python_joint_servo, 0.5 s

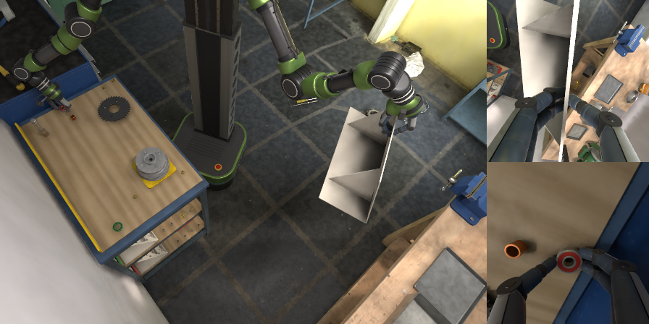R joints 53 32 31 24 -96 35, 398 -564 876, 0 0 -100, -4 -100 0, 33, tips 0 -25 145, 12 25 147, -12 26 146. L joints 60 41 103 -20 -94 -165, 342 780 1379, 2 23 -97, 7 97 23, 0, tips 0 6 145, 12 -8 146, -12 -8 146. Torso joints 844. Base. Camera 1005 461 2176, -44 -9 -89, -33 94 7
right.servo_j([0.925, 0.559, 0.543, 0.424, -1.667, 0.606])
right.gripper.move(0.033)
right.move_thumb(0.000, -0.025, 0.145)
right.move_index(0.012, 0.025, 0.147)
right.move_middle(-0.012, 0.026, 0.146)
left.servo_j([1.055, 0.713, 1.802, -0.349, -1.632, -2.886])
left.gripper.move(0.000)
left.move_thumb(0.000, 0.006, 0.145)
left.move_index(0.012, -0.008, 0.146)
left.move_middle(-0.012, -0.008, 0.146)
torso.move(0.844)
base.move(0.000, 0.000, 0.000)

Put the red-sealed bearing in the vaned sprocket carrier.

right.servo_j([0.925, 0.493, 0.725, 0.431, -1.773, 0.654])
right.gripper.move(0.017)
right.move_thumb(0.000, -0.013, 0.141)
right.move_index(0.012, 0.014, 0.144)
right.move_middle(-0.012, 0.015, 0.143)
left.servo_j([1.055, 0.714, 1.803, -0.348, -1.634, -2.887])
left.move_thumb(0.000, -0.016, 0.132)
left.move_index(0.012, 0.012, 0.136)
left.move_middle(-0.012, 0.014, 0.134)
